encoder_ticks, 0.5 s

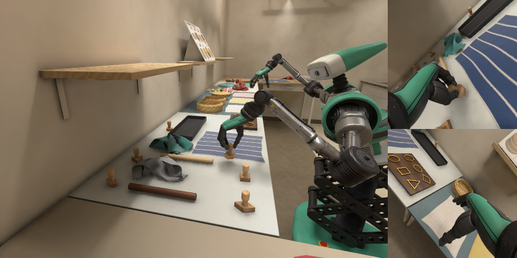R joints 109 68 -49 87 96 -93 -12, 579 -367 192, 0 0 -100, 84 54 0, 96, tips 15 -12 123, 21 106 124, 4 106 125, -13 107 122, -28 104 102. L joints 14 72 37 112 70 -88 17, 509 475 75, 0 0 -100, -99 -14 0, 11, tips 16 -33 124, 21 -58 124, 4 -62 126, -12 -55 122, -27 -57 109. Torso joints 80. Base. Camera 279 1215 406, 44 -83 -33, -88 -47 0
3292,2822,1489,3034,3136,993,1907,96,15,-12,123,21,106,124,4,106,125,-13,107,122,-28,104,102,2211,2866,2472,3319,2845,1042,2239,11,16,-33,124,21,-58,124,4,-62,126,-12,-55,122,-27,-57,109,80,0,0,2048

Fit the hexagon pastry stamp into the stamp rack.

3292,2822,1489,3034,3136,993,1907,96,15,-12,123,21,106,124,4,106,125,-13,107,122,-28,104,102,2260,2982,2422,3311,2946,1065,2283,0,17,-49,119,20,-50,121,4,-53,122,-12,-55,122,-28,-57,109,80,0,0,2048
